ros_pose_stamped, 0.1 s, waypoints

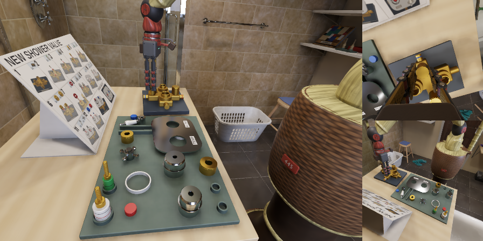R 565 -458 93, 0 0 -100, -35 -94 0, 32. Camera 631 310 372, -23 -83 -51, -97 22 8
pose: {position: {x: 0.5649, y: -0.4582, z: 0.0932}, orientation: {x: -0.984, y: 0.176, z: 0.000, w: 0.002}}
gripper: {position: 0.0323}

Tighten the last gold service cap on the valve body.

pose: {position: {x: 0.5648, y: -0.4577, z: 0.0934}, orientation: {x: -0.983, y: 0.184, z: 0.001, w: 0.002}}
gripper: {position: 0.0003}
